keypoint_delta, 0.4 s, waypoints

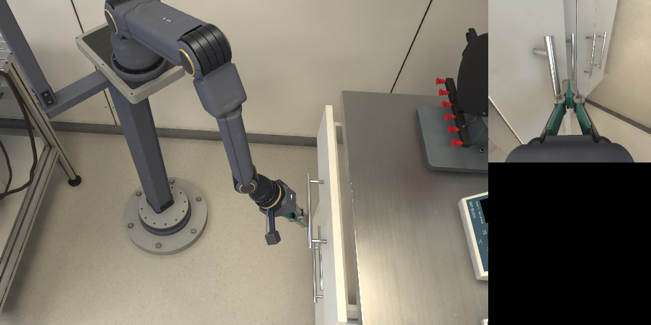R 162 937 459, 63 77 -4, -77 63 5, 0. Camera 1725, 2 83 55, 100 -2 0

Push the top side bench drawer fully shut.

R557498496502499500503499500
